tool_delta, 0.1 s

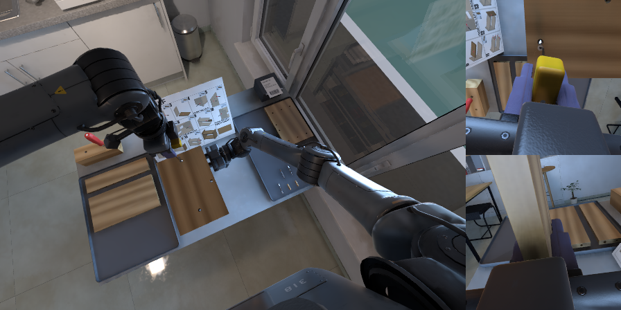R -158 754 211, -91 -2 -40, -40 0 91, 20. L -178 526 200, 2 100 -2, 24 -3 -97, 26. Base. Camera 961, 0 94 33, 100 0 0

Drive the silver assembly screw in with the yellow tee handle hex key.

R499501501500499500480 L500501503500499509475 B500500500
